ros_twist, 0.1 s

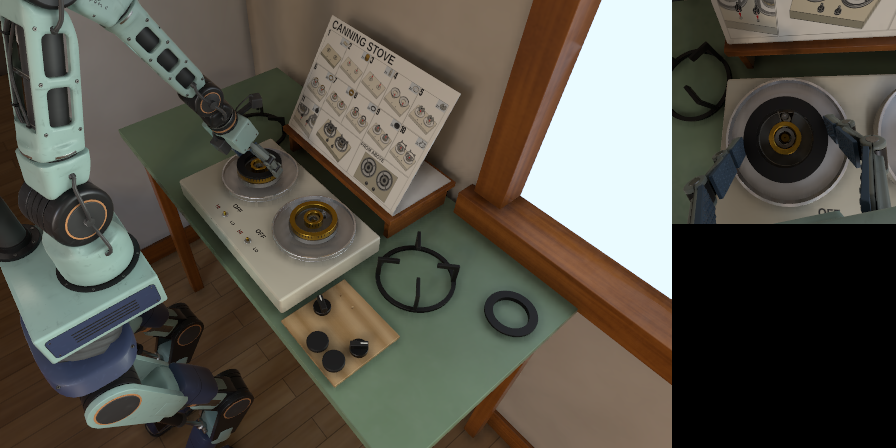R 445 106 110, 42 11 -90, 25 -97 0, 108. Base. Camera 28 -707 895, 42 51 -75, 78 -62 1

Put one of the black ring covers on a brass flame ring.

twist: {linear: {x: 0.000, y: 0.000, z: 0.000}, angular: {x: 0.00, y: 0.00, z: 0.00}}
gripper: {position: 0.119}
cmd_vel: {linear: {x: 0.000, y: 0.000}, angular: {z: 0.00}}
